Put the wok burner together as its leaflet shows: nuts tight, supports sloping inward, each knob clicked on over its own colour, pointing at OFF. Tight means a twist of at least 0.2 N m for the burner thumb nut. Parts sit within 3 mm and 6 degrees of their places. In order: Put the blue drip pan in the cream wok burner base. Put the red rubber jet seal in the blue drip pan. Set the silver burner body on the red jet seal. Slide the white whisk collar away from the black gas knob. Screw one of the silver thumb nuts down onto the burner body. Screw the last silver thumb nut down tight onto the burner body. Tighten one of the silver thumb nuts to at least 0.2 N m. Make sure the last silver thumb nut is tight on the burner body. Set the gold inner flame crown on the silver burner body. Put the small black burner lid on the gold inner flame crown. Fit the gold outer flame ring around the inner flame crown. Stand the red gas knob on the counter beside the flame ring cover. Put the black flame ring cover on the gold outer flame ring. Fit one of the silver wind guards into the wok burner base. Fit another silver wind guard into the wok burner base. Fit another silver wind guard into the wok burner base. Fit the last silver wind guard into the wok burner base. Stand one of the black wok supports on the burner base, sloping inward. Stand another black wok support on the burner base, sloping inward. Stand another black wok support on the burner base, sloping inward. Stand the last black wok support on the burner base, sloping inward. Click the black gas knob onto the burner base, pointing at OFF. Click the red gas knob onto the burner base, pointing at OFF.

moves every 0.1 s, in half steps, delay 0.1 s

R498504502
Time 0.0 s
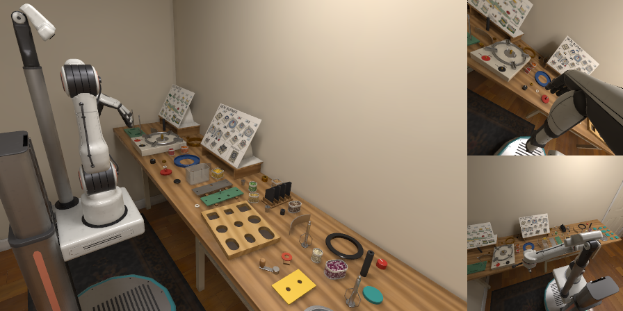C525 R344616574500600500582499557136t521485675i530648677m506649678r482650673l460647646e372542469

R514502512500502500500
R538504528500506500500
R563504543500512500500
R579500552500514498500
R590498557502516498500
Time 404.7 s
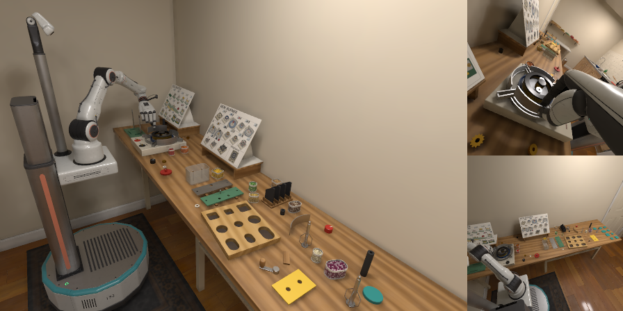C525 R356661711513598488549483415000t523557676i525575678m509564589r486561580l469560572e309567649

R499512494
R499512496
R500510498
R502512498
R501512496
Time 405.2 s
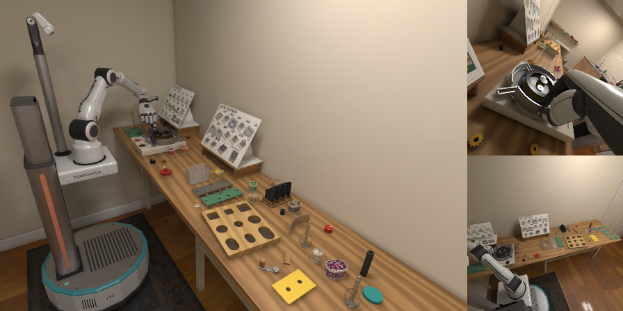C525 R356665711512599488550483415000t523557676i525575678m509564589r486561580l469560572e309568650

R499512496
R499510496
R499512496
R501512496t506521492i502482493
R499508496
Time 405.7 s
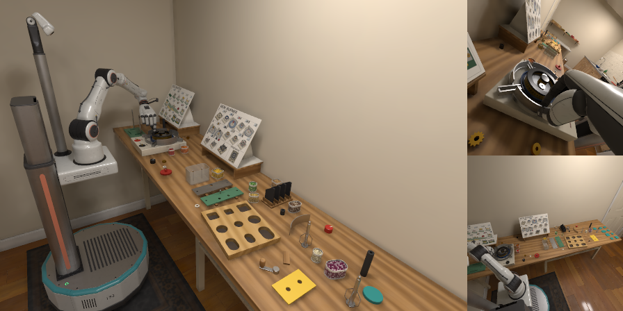C525 R356668711512599488550483415000t523557676i525575678m509564589r486561580l469560572e309568650

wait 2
Rt505518494i502484494
R502500498t502508498i500493498
R502498498t500499500i500501500
R499496496
R499496496t500499500i500502500
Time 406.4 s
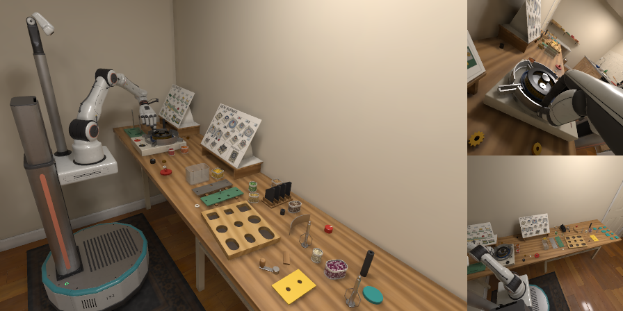C525 R356668711512599488550483415000t522555677i525577678m509564589r486561580l469560572e309569651

R499492496t501498500i500502500
R499474496t501496500i500504500m500500501r500500501l500500501
R499454496t500492500i498507500m500501505r500500504l500500504
R499448496i498507500m500498509r500498505l501497507
R497456496t499496500m500499505r500497509l502496508
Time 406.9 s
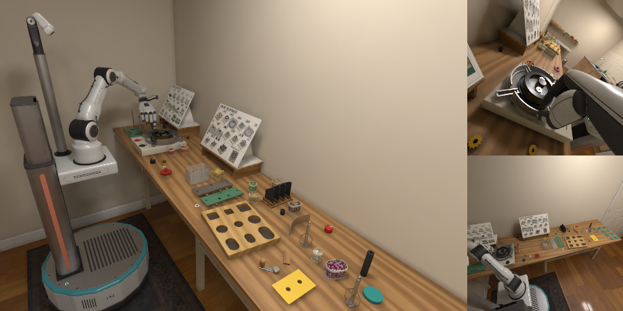C525 R356660710512599488550484415004t522549677i524583678m509564593r486561582l468560575e309567649

R498476498i499502500m500498508r500499506
R500492498m500499507r500501505l500500502
Rm500498505r500500503l500500503
Rm499500503
R499496496t499498500i499502500r500499502
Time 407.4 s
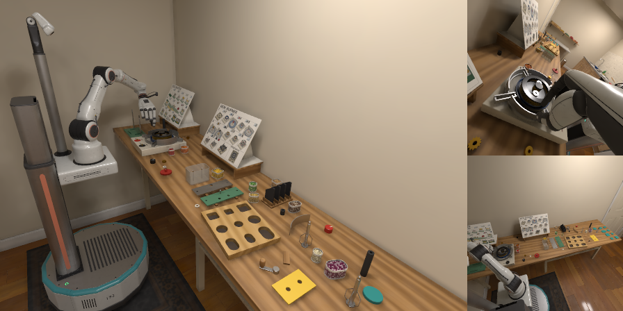C525 R356656710512599488550483415006t522547677i522586678m509561604r486559592l469556583e309565647

R499472496t500495500i499505500r500499502
R499442496t500496500
R506418489
R516410479t500499500
R539426458502498500500
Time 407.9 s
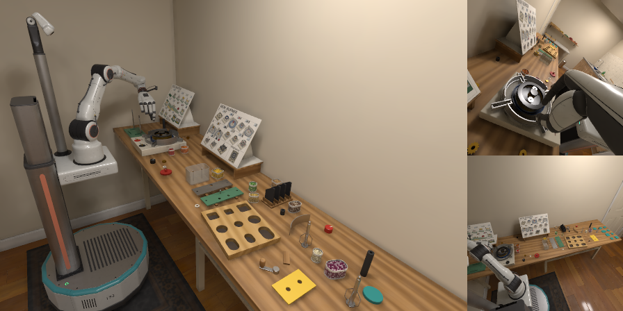C525 R357642709512599488550484415012t521542677i522590678m509562605r486557594l469556584e308562644

R560452440
R576474427502500498500
R582488426
R584496425500500498500
R586498427502498498500
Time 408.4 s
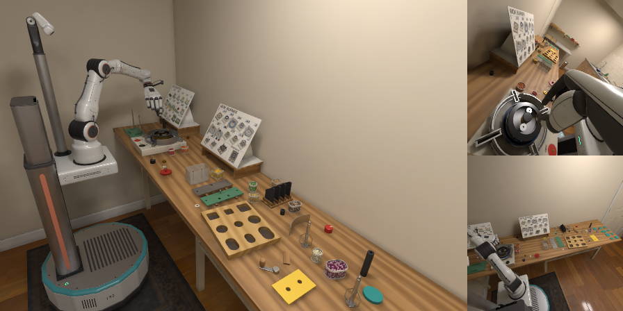C525 R377632691513599491551486415013t521542677i522590678m509562605r486557594l469556584e312552627

R586500425
R584500425502500498500
R582500426501500496500
R579500424501498496500
R581500424
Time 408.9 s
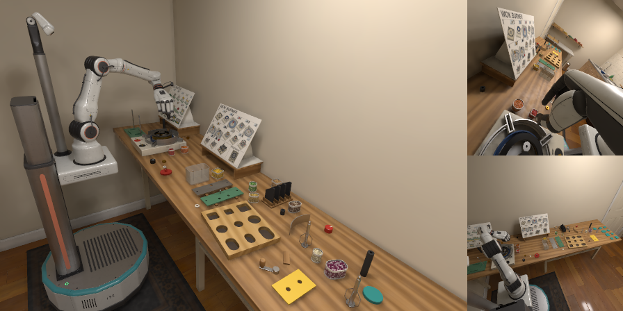C525 R398631673513599493552487415013t521542677i522590678m509562605r486557594l469556584e315549618

R583508422502500498500
R583508423
R581512422501500496500
R578512427501498496500
R576514429501498496500
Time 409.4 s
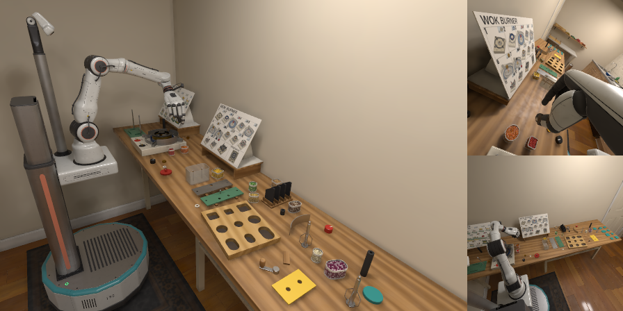C525 R421630653514599495552488416013t521542677i522590678m509562605r486557594l469556584e318547610

R580514426501500496500
R581512424503500495500
R584514425
R582512428501498496500
R584504425501498496500
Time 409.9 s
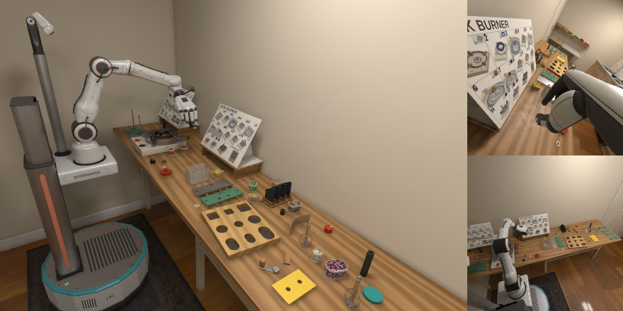C525 R443631634515599498553490416013t521542677i522590678m509562605r486557594l469556584e325549607

R583512422502500498500
R581504424503500495500
R581502424
R581502424501500496500
R583502423501498496500
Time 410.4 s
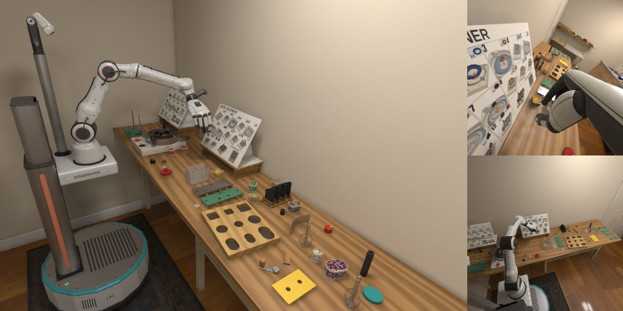C525 R465632614516599500554491416013t521542677i522590678m509562605r486557594l469556584e336552604

R582502426503498495500
R582500428
R585500429501500496500
R585502431503500495500
R581504430503498495500
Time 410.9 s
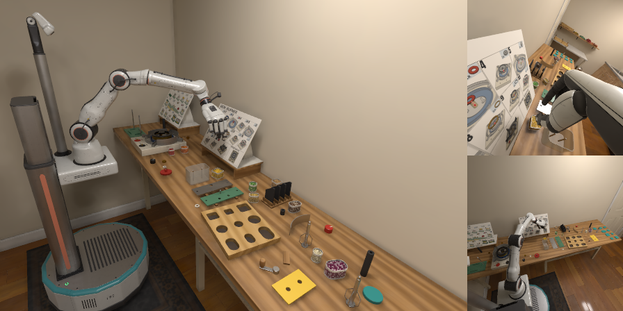C525 R489632594516599502555493417013t521542677i522590678m509562605r486557594l469556584e352562599

R574504429
R558504442
R540502462501500496500
R519500482
R505500495
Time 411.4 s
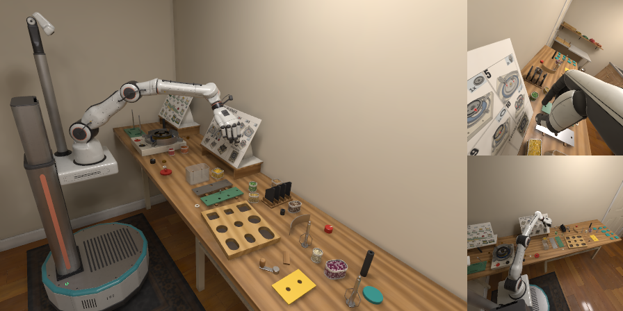C525 R505633580517598504556494417013t521542677i522590678m509562605r486557594l469556584e367576594

hold
hold
hold
hold
R496500503
R495500505
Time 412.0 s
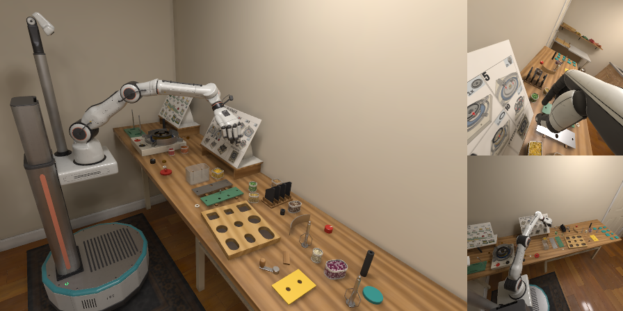C525 R505633580518598504555493417013t521542677i522590678m509562605r486557594l469556584e367576593

hold
hold
hold
B500498500
B499493500
B499485500
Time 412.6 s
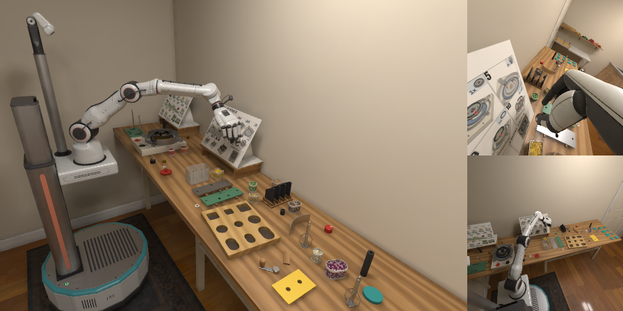C525 R505633580518598504555493417013t521542677i522590678m509562605r486557594l469556584e367576593

B498476500
B498468499
B497460499
B497453500
B496447500
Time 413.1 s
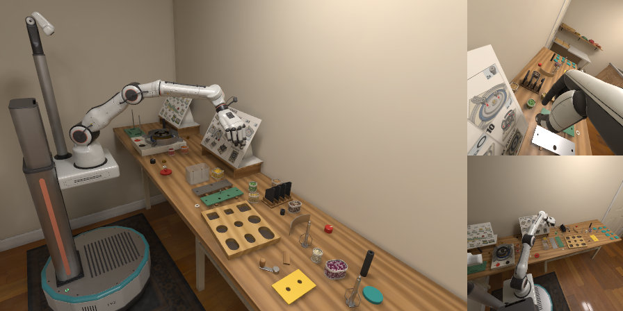C525 R512632568518598504555493417013t521542677i522590678m509562605r486557594l469556584e375576581

B496442499
B496437499
B496434499
B495433499
B495431499
